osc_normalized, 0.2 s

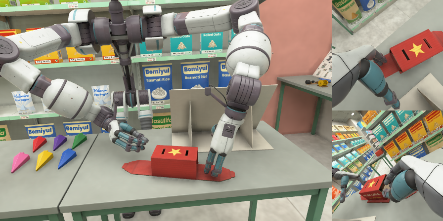R 576 107 83, 27 90 -35, 96 -26 6, 14, tips 21 41 153, 29 75 154, 6 75 155. L 661 360 66, -61 -7 -79, -76 32 56, 119, tips 21 14 152, 30 -130 154, 6 -131 154. Base. Camera 1286 174 463, -94 4 -34, 7 100 -6

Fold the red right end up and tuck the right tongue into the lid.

[-0.031, -0.063, 0.106, -0.076, 0.027, 0.001, 0.65, -0.001, -0.013, -0.004, -0.003, 0.018, -0.005, 0.000, 0.015, 0.000, 0.000, 0.000, 0.000, 0.000, 0.000, 0.000, -1.00, 0.000, 0.000, 0.000, 0.000, 0.000, 0.000, 0.000, 0.000, 0.000, 0.000, 0.000, 0.000]
